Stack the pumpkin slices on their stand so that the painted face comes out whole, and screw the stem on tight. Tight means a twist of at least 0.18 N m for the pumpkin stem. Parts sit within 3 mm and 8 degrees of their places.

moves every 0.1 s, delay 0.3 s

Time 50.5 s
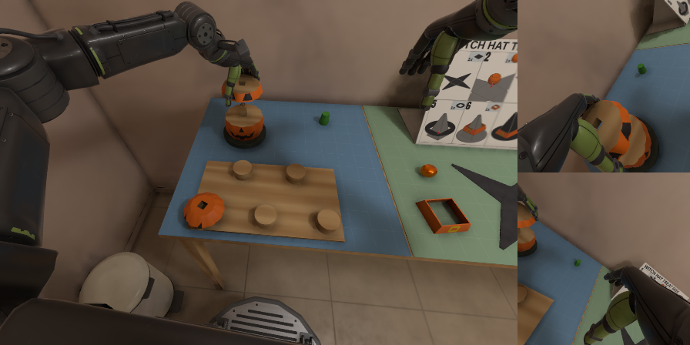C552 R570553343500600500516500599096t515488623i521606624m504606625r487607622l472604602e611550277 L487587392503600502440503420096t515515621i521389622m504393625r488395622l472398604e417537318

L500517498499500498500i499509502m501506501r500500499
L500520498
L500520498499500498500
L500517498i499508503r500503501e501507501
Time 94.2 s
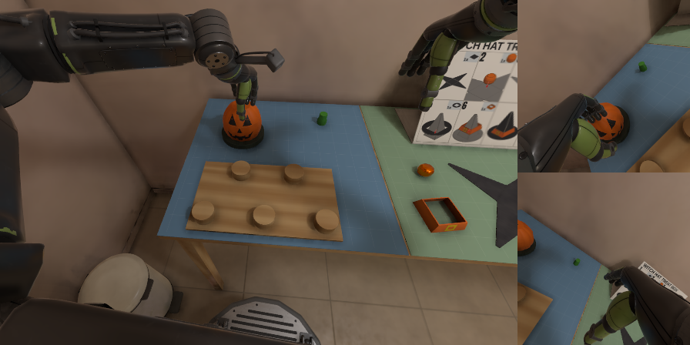C552 R570553343500600500516500599096t515488623i521606624m504606625r487607622l472604602e614550276 L491584370500600500469500405050t515486624i521421626m504420625r488420621l473418609e415529316

B504482431
B504483431
B503485436
B503486445
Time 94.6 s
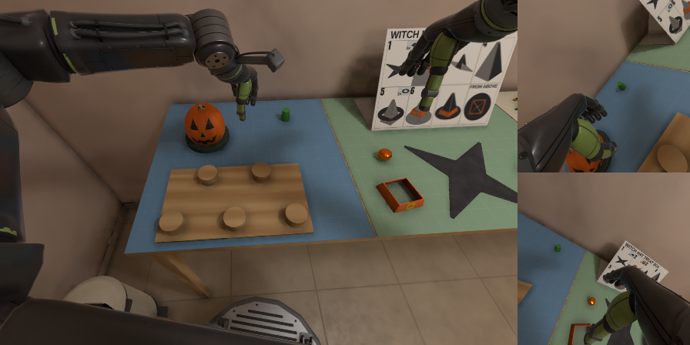C552 R570554343500600500516500599096t515488623i521606624m504606625r487607622l472604602e614550274 L490584370500600500469500405050t515486624i521421626m504420625r488420621l473418609e416528317

B502489457
B501493473
B501498489
hold
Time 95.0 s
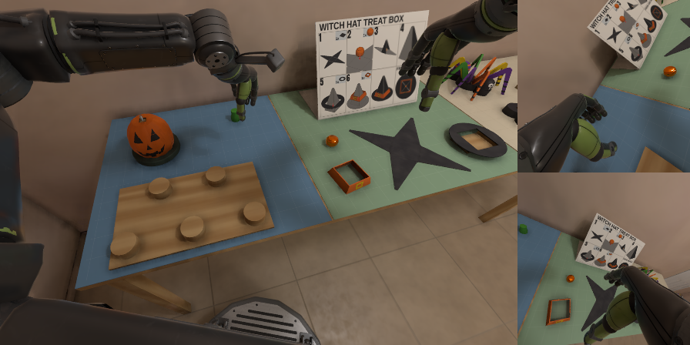C552 R570554343500600500516500599096t515488623i521606624m504606625r487607622l472604602e612550276 L490584370499600500469500405050t515486624i521421626m504420625r488420621l473418609e414528316

hold
hold
hold
hold
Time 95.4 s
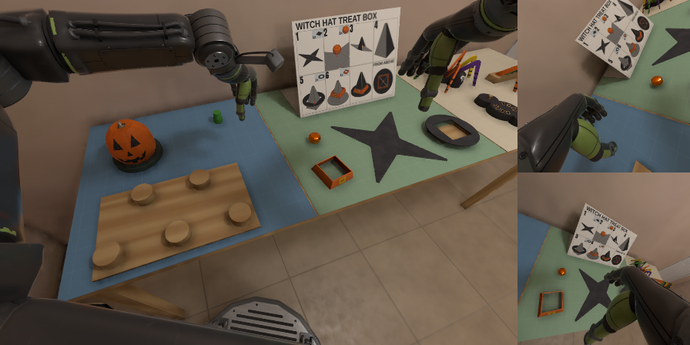C552 R569554343500600500516500599096t515488623i521606624m504606625r487607622l472604602e612550278 L490584370500600500470500405050t515486624i521421626m504420625r488420621l473418609e412529315

hold
hold
hold
L496501503500498500500
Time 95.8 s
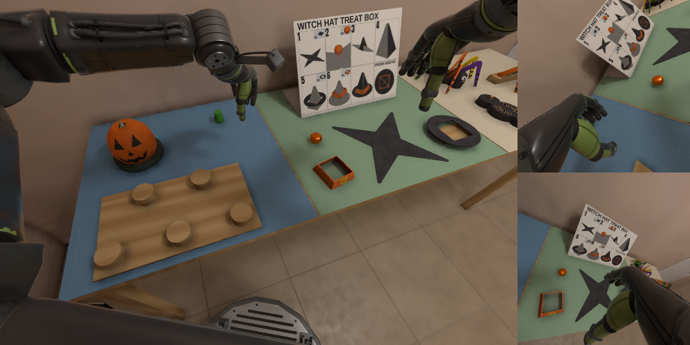C552 R570554343500600500516500599096t515488623i521606624m504606625r487607622l472604602e611550277 L490584370500600500469500405050t515486624i521421626m504420625r488420621l473418609e412529315

L493504509500496500500
L488510518500492500500
L483514526500489500500
L479518531500486500500
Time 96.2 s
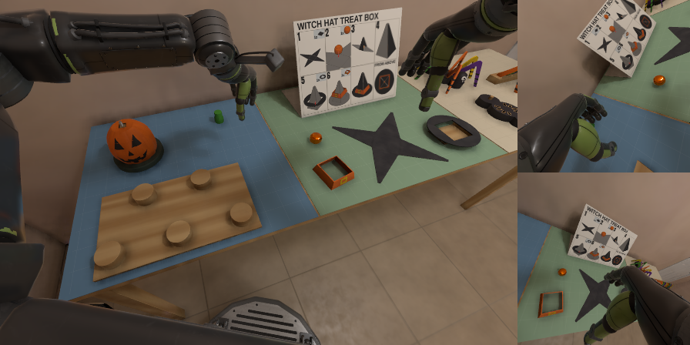C552 R570554343500600500516500599096t515488623i521606624m504606625r487607622l472604602e611550278 L488586373500600500474500404050t515486624i521421626m504420625r488420621l473418609e412529315

L476520534501484500500
L474522535501484500500
L473522536501484500500e514513508
L474522536500484500500e518513508
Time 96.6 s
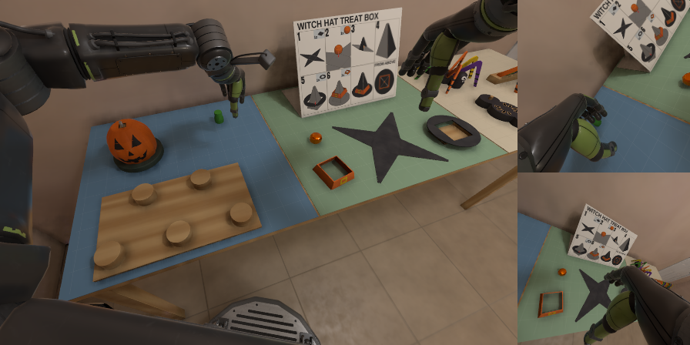C552 R570554343500600500516500599096t515488623i521606624m504606625r487607622l472604602e611550277 L479594387500600500495500400050t515486624i521421626m504420625r488420621l473418609e415534317

L475522535500484500500
L477520532501485500500
L479516529501487500500
L484511520501490500500
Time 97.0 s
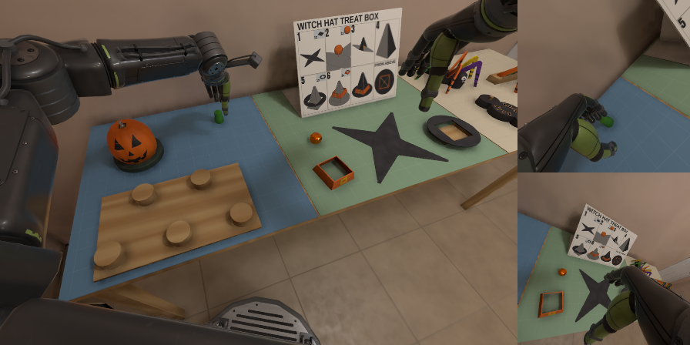C552 R570554343500600500516500599096t515488623i521606624m504606625r487607622l472604602e612550277 L470603401500600499516499401050t515486624i521421626m504420625r488420621l473418609e422541321

L490506511501494500500
L495501505
L498500501
hold
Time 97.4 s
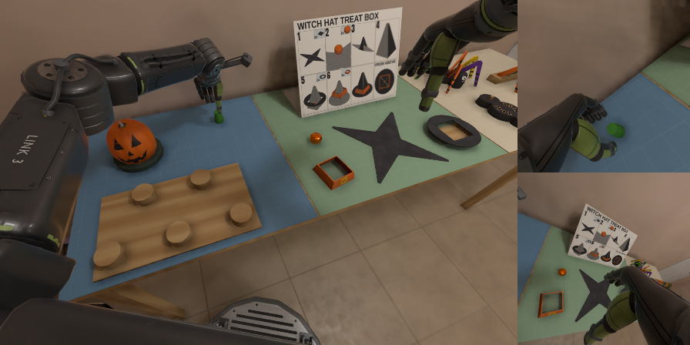C552 R570554342500600500516500599096t515488623i521606624m504606625r487607622l472604602e611550277 L463609410500600499530500405050t515486624i521421626m504420625r488420621l473418609e429546322

hold
L500503499
L500508498
L500517498
L500522498500499500500
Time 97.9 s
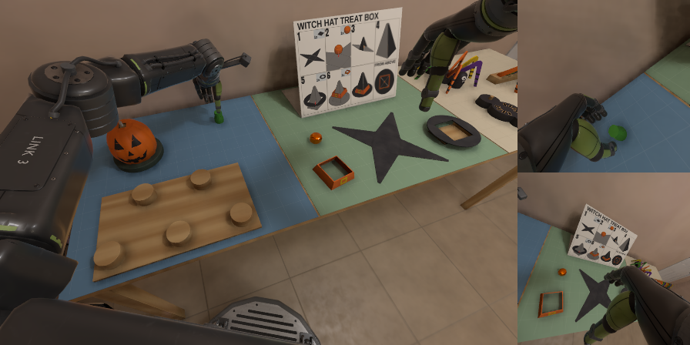C552 R570554342500600500516500599096t515488623i521606624m504606625r487607622l472604602e612550277 L463609411500600500531500405050t515486624i521421626m504420625r488420621l473418609e430547323

L500519498
L500510499t500495500i500505500m500505500r500505500l500505500
L499504499
Li500506500m500505500r500505500l500505500
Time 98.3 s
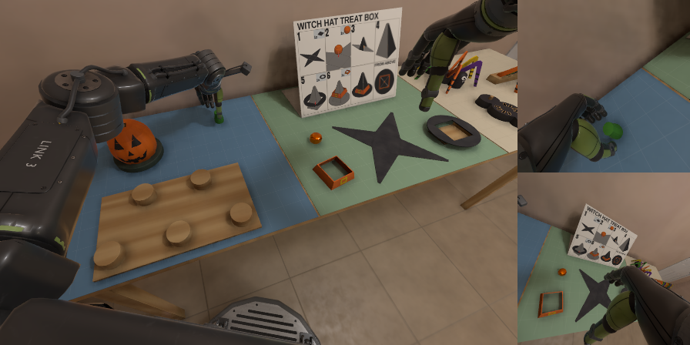C552 R570554343500600500516500599096t515488623i521606624m504606625r487607622l472604602e612550277 L463617411500600500531500405050t515486624i521421626m504420625r488420621l473418609e431552323

Lt500496500i500507500m500505500r500505500l500505500
L500499499t500496500i500507500m500505500r500505500l500505500
Lt500496500i500507500m500505500r500505500l500505500
Lt500495500i500507500m500505500r500505500l500505500
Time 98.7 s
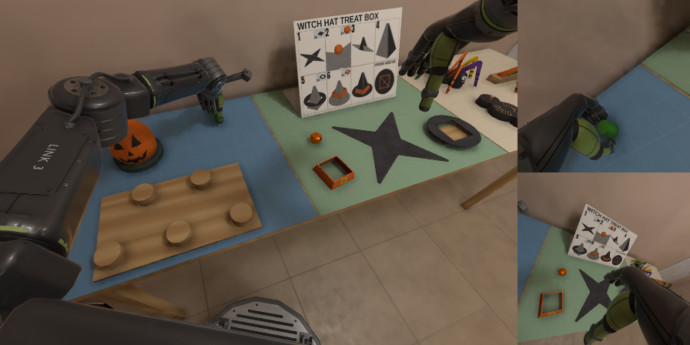C552 R570554342500600500516500599096t515488623i521606624m504606625r487607622l472604602e611550277 L463619411500600500531500405039t515481625i521428626m504426625r488426622l472425609e431553323

L499499498t500495500i500507500m500505500r500505500l500505500
Lt500495500i500507500m500505500r500505500l500505500
Lt500500499i500502499m500505500r500505500l500505500
Lm500505500r500505500l500505500
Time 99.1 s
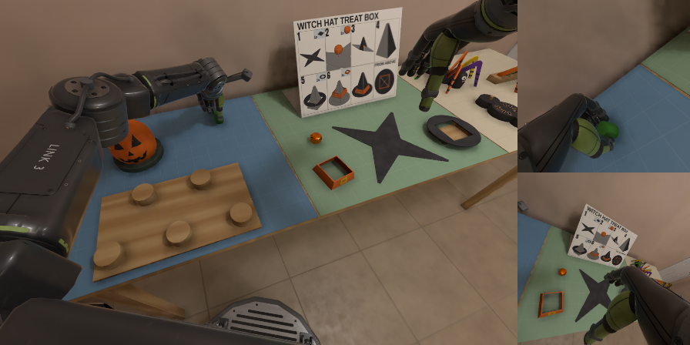C552 R570554343500600500516500599096t515488623i521606624m504606625r487607622l472604602e611550277 L463619411500600500531500405028t515476625i521435626m504432625r488432622l472430609e431553323

Lm500506500r500505500l500505500
Lt500497500i500503500m500500499r500507500l500506500
Lt500492499i500505499m500500499
Lt500489499i500505499
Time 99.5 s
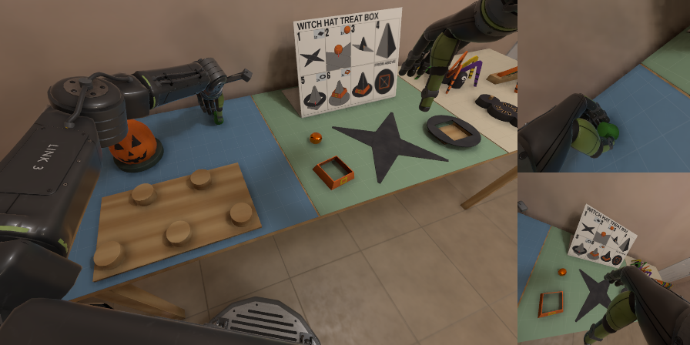C552 R570554343500600500516500599096t515488623i521606624m504606625r487607622l472604602e611550277 L463619411500600500531500405025t515477624i521437625m504438626r488438622l472437609e431553323

Lt501490498m500502499
Li499506498m501503499
Ll500501500
hold
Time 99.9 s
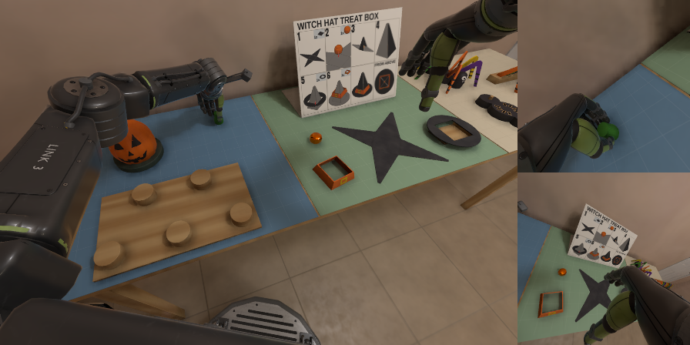C552 R570554343500600500516500599096t515488623i521606624m504606625r487607622l472604602e611550277 L463619411500600500531500405023t515475624i521438626m504437625r488444622l472442609e431553323

hold
L500494499
L500487499e501492500
Re500499501 L498477498500499500500e498485500
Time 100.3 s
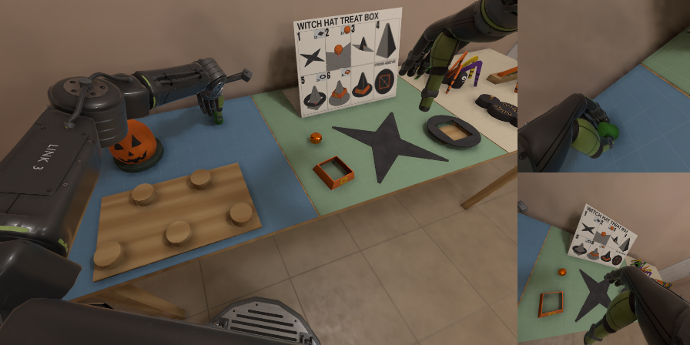C552 R570554343500600500516500599096t515488623i521606624m504606625r487607622l472604602e611550277 L463619411500600500531500405023t515475624i521438626m504437625r488444622l472443609e431553323

L495470495500497500500
L487470489500492500500
L479473484500486500500
L475478483500483500500
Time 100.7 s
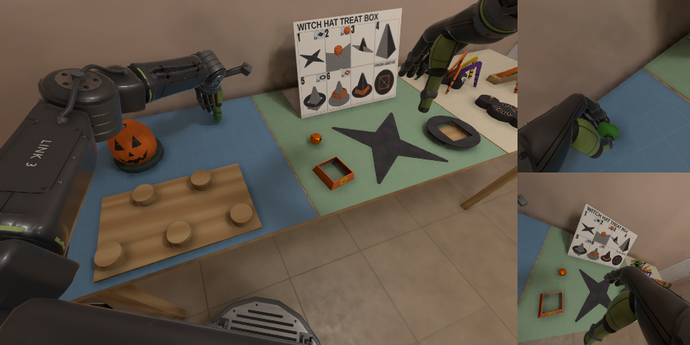C552 R570554342500600500516500599096t515488623i521606624m504606625r487607622l472604602e612551277 L462612410500600500533500406023t515475624i521438626m504437625r488444622l472443609e429548323

L475481483500483500500t501489498i500507498m500503499
L475482483500483500500t501488498i500508498
L476481482499482500500m500504499
L477482481499482500500e491487494
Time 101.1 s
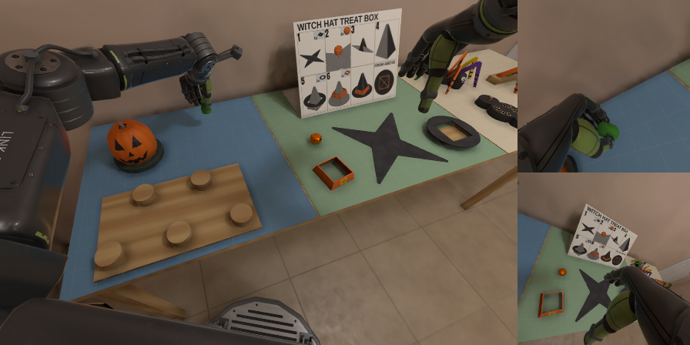C552 R570554343500600500516500599096t515488623i521606624m504606625r487607622l472604602e612551277 L451601403500600501556501417022t515475624i521438626m504437625r488444622l472443609e421541320

L477482481500482500500
L475482481500482500500
L475482483499483500500
L474483482499483500500
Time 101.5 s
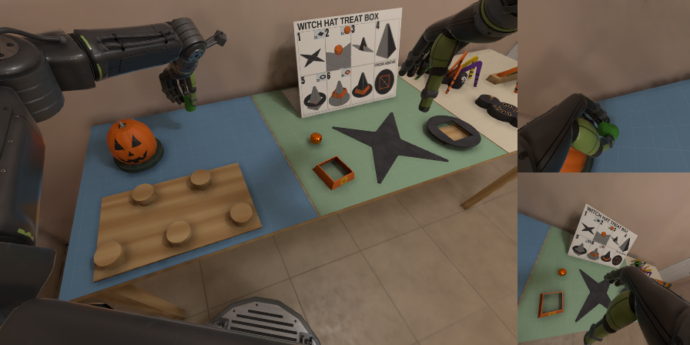C552 R570553343500600500516500599096t515488623i521606624m504606625r487607622l472604602e611550277 L442594396500600501574500433022t515475625i522438626m504437626r488444622l472443609e415535317

L474483481499483500500
L474485480500483500500
L474488480500482500500
L472492479499482500500e489495492
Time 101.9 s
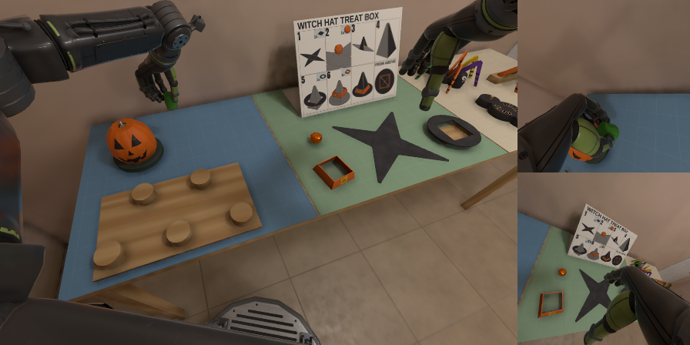C552 R570553343500600500516500599096t515488623i521606624m504606625r487607622l472604602e612550277 L431587389500600500589500454022t515475625i522438626m504437626r488444622l472443609e409531314

L471495479499483500500e487496491
L468498479500483501500e484500491
L467500479500483500500e483502490
L471501480500485500500
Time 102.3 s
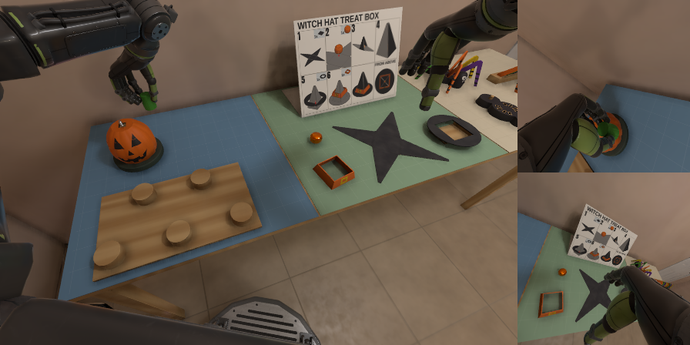C552 R570553343500600500516500599096t515488623i521606624m504606625r487607622l472604602e611550278 L419583381500600500598500479022t515475625i522438626m504437626r488444622l472443609e403529310

L477500482499487500500
L484499487499491500500
L490499492500495500500
L496499496500498501500
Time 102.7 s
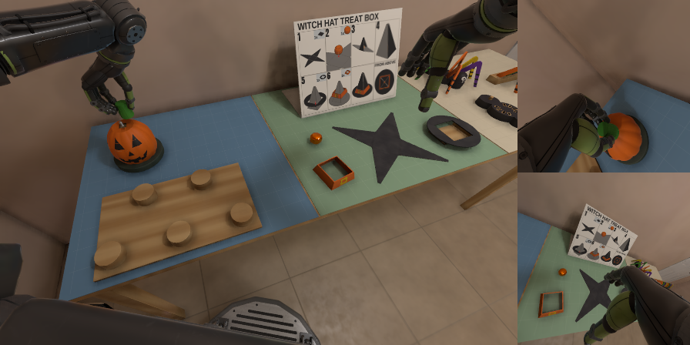C552 R570554343500600500516500599096t515488623i521606624m504606625r487607622l472604602e612551277 L406584372500600500600500504022t515475625i522438626m504437626r488444622l472443609e396531306

hold
hold
hold
hold
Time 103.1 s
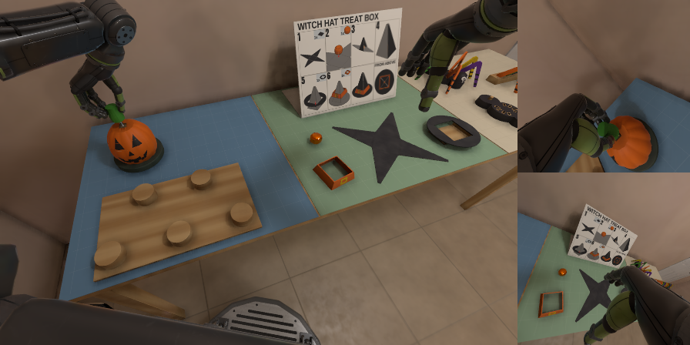C552 R570554343500600500516500599096t515488623i521606624m504606625r487607622l472604602e612551277 L404584371500600500600500507022t515475625i522438626m504437626r488444622l472443609e394531304

hold
L501501498
L501502497t502488497i499509497m500503499
L501503497500499499500
L501503497
L501504498500500500500
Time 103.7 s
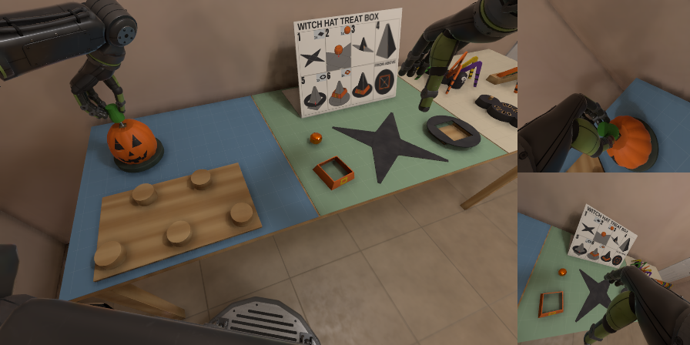C552 R570554343500600500516500599096t515488623i521606624m504606625r487607622l472604602e612551277 L404585371500600500600500507022t515475625i522438626m504437626r488444622l472443609e394532304

L501504499t501492498i499507498m500502499
L501504499
L501503499
L501503499
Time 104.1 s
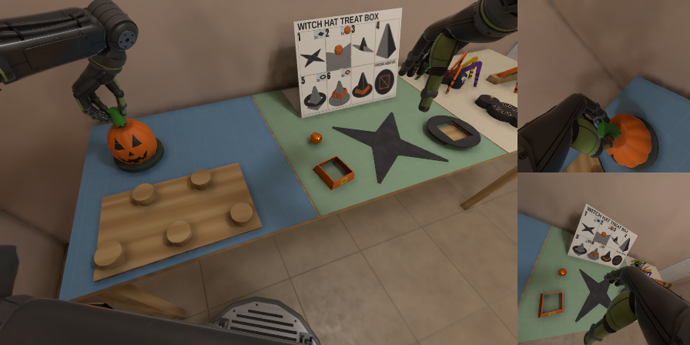C552 R570554343500600500516500599096t515488623i521606624m504606625r487607622l472604602e612551277 L404587370500600500600500507022t515475624i521438626m504437626r488444622l472443609e394533305

L501498499t501490498i500508497
hold
hold
hold
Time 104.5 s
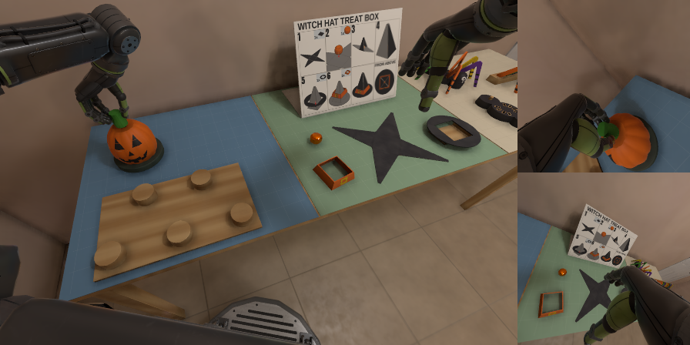C552 R570554343500600500516500599096t515488623i521606624m504606625r487607622l472604602e612551277 L404588370500600500600500507022t516475624i521438626m504438625r488444622l472443609e394533305

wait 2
L502498497500506500500t500492499i499508498
L503498495500514500500t500493499i499507498
L502498495500530500500
L501498497500545499500t498493498
